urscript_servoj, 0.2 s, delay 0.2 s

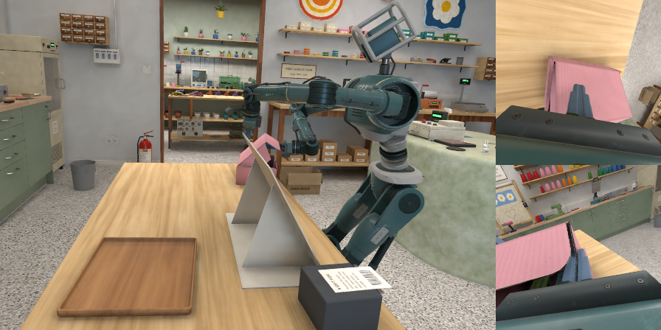R joints 73 27 -121 118 -26 -103 120, 481 -102 921, 100 -5 -4, -6 -100 -6, 2. L joints 96 30 -99 78 108 -67 45, 560 85 974, 8 -36 -93, 0 -93 36, 0. Torso joints 386. Base. Camera 513 1545 1244, 3 -97 -24, -100 -4 5
servoj([1.2658, 0.4765, -2.1179, 2.0556, -0.4537, -1.8043, 2.0883]) # right
rq_move(250) # right
servoj([1.6816, 0.5256, -1.7259, 1.3647, 1.8894, -1.1691, 0.7919]) # left
rq_move(255) # left
set_torso([0.386])
set_base([0.000, 0.000, 0.0000])

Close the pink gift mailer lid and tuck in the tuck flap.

servoj([1.2583, 0.4835, -2.0986, 2.0573, -0.4415, -1.7971, 2.0719]) # right
rq_move(255) # right
servoj([1.6081, 0.3235, -1.7106, 1.1825, 1.9325, -1.1778, 0.7781]) # left
rq_move(254) # left
set_torso([0.383])
